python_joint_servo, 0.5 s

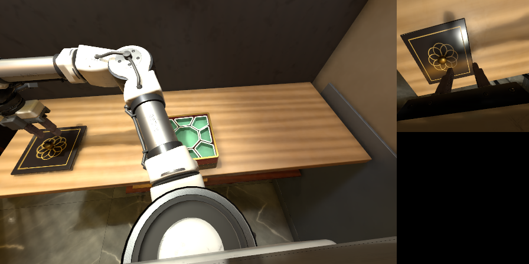R joints -11 103 -92 81 -76 93 91, 603 448 114, 0 -5 -100, 0 -100 5, 44. Torso joints 606. Base. Head -6 54. Camera 243 -8 548, 59 -6 -81, -10 -99 0
arm.servo_j([-0.184, 1.805, -1.609, 1.415, -1.330, 1.623, 1.593])
arm.gripper.move(0.044)
torso.move(0.606)
base.move(0.000, 0.000, 0.000)
head.move(-0.104, 0.942)

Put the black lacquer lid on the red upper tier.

arm.servo_j([-0.341, 1.729, -1.663, 1.199, -1.388, 1.554, 1.528])
